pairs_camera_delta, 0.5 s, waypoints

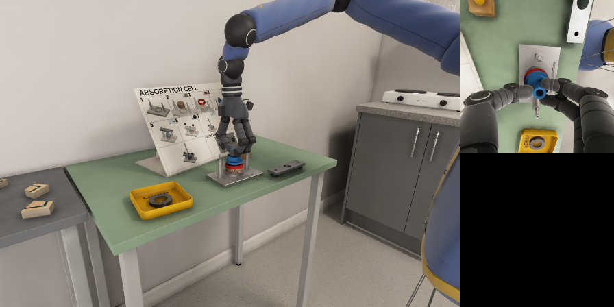R 12 -1 858, 4 96 27, 63 19 -76, 10, tips 0 -17 157, 15 16 160, -15 15 159. Base. Camera 359, 1 -94 -33

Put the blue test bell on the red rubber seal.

position x=+0 y=+5 z=+2 rotation rx=-0.2 ry=+0.1 rz=-0.2 grip=-10 thumb thumb_x=+0 thumb_y=+5 thumb_z=-2 index index_x=+0 index_y=-6 index_z=-3 middle middle_x=+0 middle_y=-5 middle_z=-3 | base forward=+0 left=+0 turn_left=+0.0
